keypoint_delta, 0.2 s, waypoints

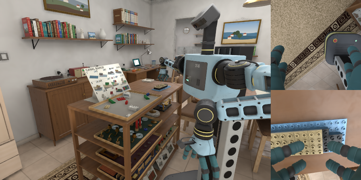R 282 355 1547, 0 100 -1, 70 1 71, 34, tips 19 -25 109, 19 25 109, -19 25 110, -19 -25 109. L 220 421 445, 0 100 0, -20 0 98, 112, tips 19 66 131, 19 -66 131, -19 -66 131, -19 66 131. Base. Camera 421, 0 27 96, 100 2 0

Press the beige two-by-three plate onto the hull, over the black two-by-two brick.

R500496501498500496504500502t500501500i500500500m500500500r500500499 L500500500 B500500500
